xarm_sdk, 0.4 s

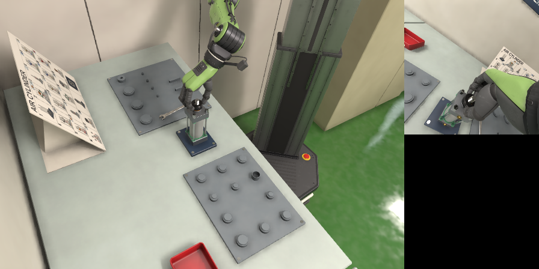R 403 -378 173, 0 0 -100, 61 -79 0, 28, tips 15 25 124, 24 68 125, 6 68 125, -10 43 56. Base. Camera 1107 -255 881, -63 -9 -77, -18 98 3
arm.set_servo_cartesian([402.8, -378.2, 173.1, -179.9, 0.1, 37.9])
arm.set_gripper_position(250)
arm.move_thumb(15.4, 24.7, 124.1)
arm.move_index(24.2, 68.0, 125.1)
arm.move_middle(5.6, 67.9, 125.3)
arm.move_ring(-9.8, 42.7, 56.0)
base.move(0.0, 0.0, 0.0)

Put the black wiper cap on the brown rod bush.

arm.set_servo_cartesian([403.8, -377.7, 170.0, -180.0, 0.1, 38.6])
arm.set_gripper_position(115)
arm.move_thumb(16.3, 37.3, 121.2)
arm.move_index(23.2, 61.7, 123.5)
arm.move_middle(5.6, 62.6, 123.5)
arm.move_ring(-9.8, 42.4, 55.8)
